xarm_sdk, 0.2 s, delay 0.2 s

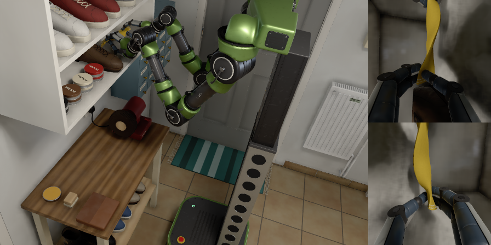R 663 -159 611, 98 7 -20, 20 1 98, 0, tips 0 -9 145, 12 9 146, -12 7 147. L 663 -2 610, 92 -34 -21, -19 7 -98, 0, tips 0 -7 141, 12 -24 146, -12 -22 146. Camera -7 1241 1358, 17 -75 -65, -94 -31 11
right.set_servo_cartesian([663.4, -158.8, 611.5, 101.6, -0.2, 94.1])
right.set_gripper_position(0)
right.move_thumb(0.0, -9.0, 145.1)
right.move_index(11.5, 8.7, 146.5)
right.move_middle(-11.5, 7.1, 147.4)
left.set_servo_cartesian([662.8, -2.1, 610.1, -101.9, 0.0, -110.4])
left.set_gripper_position(0)
left.move_thumb(0.0, -7.1, 140.8)
left.move_index(11.5, -23.8, 145.7)
left.move_middle(-11.5, -21.5, 145.8)

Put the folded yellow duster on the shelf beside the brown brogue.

right.set_servo_cartesian([652.6, -158.8, 599.8, 104.6, -0.3, 94.1])
right.move_thumb(0.0, 19.9, 127.4)
right.move_index(11.5, -15.3, 134.0)
right.move_middle(-11.5, -18.0, 133.3)
left.set_servo_cartesian([652.3, -2.0, 598.6, -105.1, -0.1, -110.4])
left.move_thumb(0.0, -11.3, 138.7)
left.move_index(11.5, -17.4, 143.6)
left.move_middle(-11.5, -15.1, 143.7)
